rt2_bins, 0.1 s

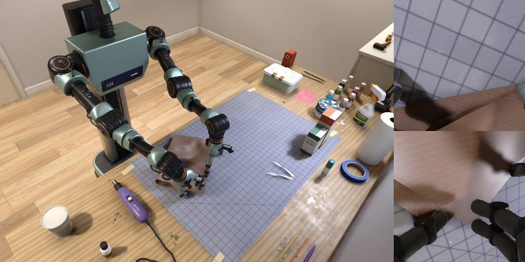R 717 -91 25, 13 40 -91, 15 90 42, 24, tips 0 -21 145, 12 20 146, -12 20 146. L 671 76 15, 0 1 -100, 34 -94 -1, 125, tips 0 71 146, 12 -70 147, -12 -70 147. Camera 1114 -515 916, -49 52 -70, 70 71 4

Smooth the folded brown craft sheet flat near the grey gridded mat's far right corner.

0 128 128 128 128 128 128 204 128 128 128 128 128 128 128 128 128 128 128 128 128 128 128 7 128 128 128 128 128 128 128 128 128
